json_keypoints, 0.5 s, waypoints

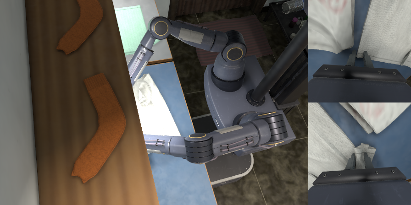R 596 -168 21, 8 -3 -100, 91 -41 9, 25. L 563 75 17, -12 -4 -99, -95 -30 12, 23. Base. Camera 692 484 1450, -18 -41 -90, -96 27 7
{"right": {"points": [586.4, -164.0, 140.1, 575.7, -158.6, 18.6, 616.9, -177.1, 22.6]}, "left": {"points": [577.3, 80.2, 136.1, 543.2, 68.9, 19.6, 583.6, 81.7, 14.4]}, "base": [0.0, 0.0, 0.000]}

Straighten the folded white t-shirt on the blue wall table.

{"right": {"points": [586.2, -164.1, 140.3, 578.8, -160.7, 19.1, 613.2, -176.2, 22.5]}, "left": {"points": [577.5, 79.9, 135.9, 546.0, 69.8, 19.1, 580.8, 80.8, 14.5]}, "base": [0.1, 0.2, 0.000]}
